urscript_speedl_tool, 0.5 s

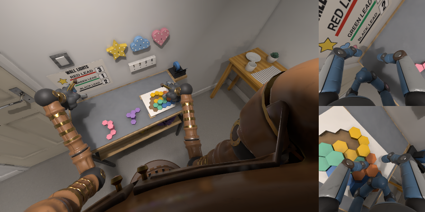R 81 853 604, -25 83 50, 90 1 43, 32, tips 0 -26 179, 52 0 179, 1 25 180, 26 0 113. L -534 723 467, -16 84 52, 96 0 29, 50, tips 0 35 179, 52 0 179, 0 -35 179, 26 0 113. Base. Camera 916, 0 87 50, 100 0 0

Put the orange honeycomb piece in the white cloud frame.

speedl(in_tool([-0.012, 0.001, 0.016, 0.00, 0.00, 0.00]), a=5) # right
rq_move(233) # right
set_thumb([0.000, 0.000, 0.000]) # right
set_index([0.000, 0.000, 0.000]) # right
set_middle([0.000, 0.000, 0.000]) # right
set_ring([0.000, 0.000, 0.000]) # right
speedl(in_tool([0.000, 0.000, 0.000, 0.00, 0.00, 0.00]), a=5) # left
rq_move(189) # left
set_thumb([0.000, 0.000, 0.000]) # left
set_index([0.000, 0.000, 0.000]) # left
set_middle([0.000, 0.000, 0.000]) # left
set_ring([0.000, 0.000, 0.000]) # left
set_base([0.000, 0.000, 0.000])
